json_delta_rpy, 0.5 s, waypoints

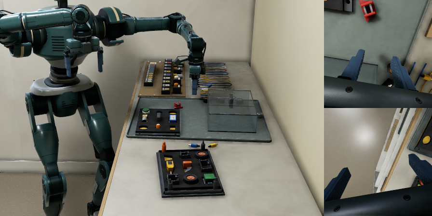R 465 -64 269, 0 0 -100, 0 100 0, 110. L 381 470 81, 0 -1 -100, -82 57 -1, 50. Base. Camera 2046 -583 772, -82 44 -37, 47 88 0

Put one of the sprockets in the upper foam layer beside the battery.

{"left": {"position": {"x": -9.0, "y": 51.3, "z": 28.4}, "rotation": {"roll": 0.0, "pitch": -0.1, "yaw": 2.2}, "grip": 0.41}, "base": {"forward": -0.1, "left": 0.1, "turn_left": 0.0}}
